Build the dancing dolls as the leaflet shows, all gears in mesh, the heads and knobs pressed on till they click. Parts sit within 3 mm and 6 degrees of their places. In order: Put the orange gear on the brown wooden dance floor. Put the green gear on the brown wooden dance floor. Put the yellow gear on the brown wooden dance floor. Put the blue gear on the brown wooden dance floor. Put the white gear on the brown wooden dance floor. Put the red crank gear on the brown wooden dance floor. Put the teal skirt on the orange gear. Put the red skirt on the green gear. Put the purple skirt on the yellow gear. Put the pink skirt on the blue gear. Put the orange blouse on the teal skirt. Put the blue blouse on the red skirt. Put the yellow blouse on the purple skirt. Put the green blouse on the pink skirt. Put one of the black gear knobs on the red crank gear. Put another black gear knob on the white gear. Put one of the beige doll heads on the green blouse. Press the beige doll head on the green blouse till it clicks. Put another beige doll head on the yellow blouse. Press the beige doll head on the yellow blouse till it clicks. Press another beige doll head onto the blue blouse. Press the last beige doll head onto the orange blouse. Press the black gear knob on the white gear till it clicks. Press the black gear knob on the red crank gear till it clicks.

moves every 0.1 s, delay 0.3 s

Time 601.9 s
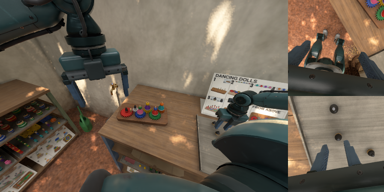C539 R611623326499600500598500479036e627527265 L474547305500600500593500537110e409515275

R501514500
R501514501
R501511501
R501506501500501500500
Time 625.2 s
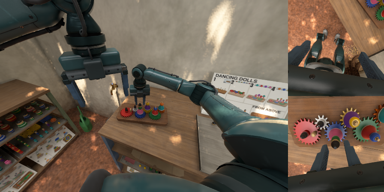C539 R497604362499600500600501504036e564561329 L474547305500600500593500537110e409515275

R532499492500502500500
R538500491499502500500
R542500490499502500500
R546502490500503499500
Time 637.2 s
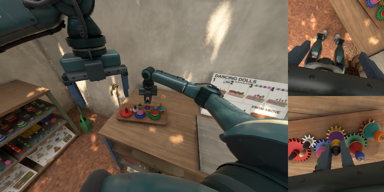C539 R509613372500600500600500496020e569565328 L474548305500600500593500537110e409515275

R500509500
R500507499
R500505499
R499503499
R499501500
R499500500
R499498500
hold
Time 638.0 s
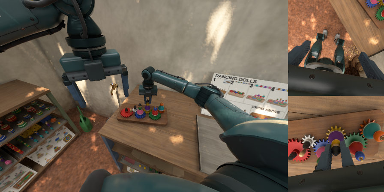C539 R509613372500600500600500495020e569565327 L474548305500600500593500537110e409515275

R499497500
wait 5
R499496500
hold
hold
hold
R499496500
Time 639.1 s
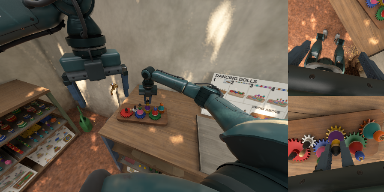C539 R509613371500600499600500496020e569565327 L474548305500600500593500537110e409515274

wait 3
R499497500500500501514
R499497500500500501507
hold
hold
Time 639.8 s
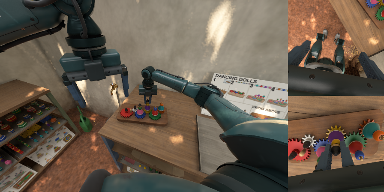C539 R509613371500600499600500496021e569564327 L474548305500600500593500537110e409515274

hold
hold
hold
hold
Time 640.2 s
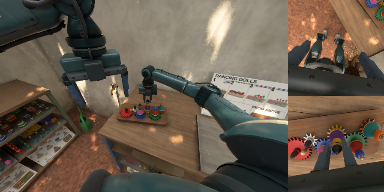C539 R509612372499600499600501496027e569564327 L474548305500600500593500537110e409515275

hold
R501497499
R501494499
R500490500
R500487500
R499486500
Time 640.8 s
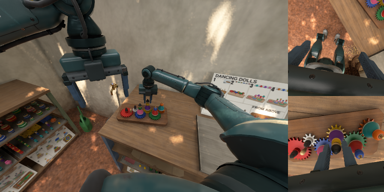C539 R509611371499600499600501496027e569564327 L474548305500600500593500537110e409515275

R499487501
R499490501
R500494500
hold
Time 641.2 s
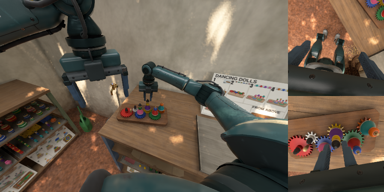C539 R509606371499600499600501496027e570562328 L474548305500600500593500537110e409515275

R500499500
R500500500500500500474
hold
hold
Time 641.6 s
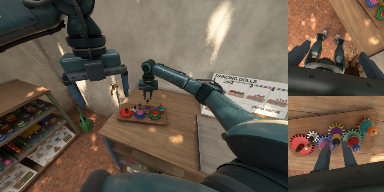C539 R509604371499600499600501496027e569561328 L474548305500600500593500537110e409515275

hold
hold
hold
hold
